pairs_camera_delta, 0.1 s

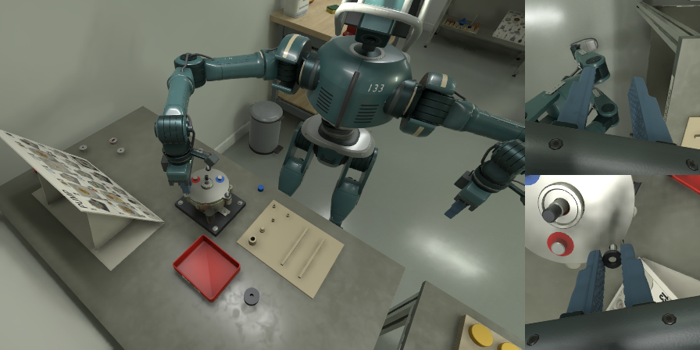R -211 30 760, -6 63 77, 3 78 -63, 17. L 520 93 736, -6 62 78, -77 47 -44, 32. Base. Camera 777, 6 -63 -77

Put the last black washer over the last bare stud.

R: position x=-3 y=+3 z=+3 grip=-17 | L: position x=+0 y=+0 z=+0 | base forward=+0 left=+0 turn_left=+0.0
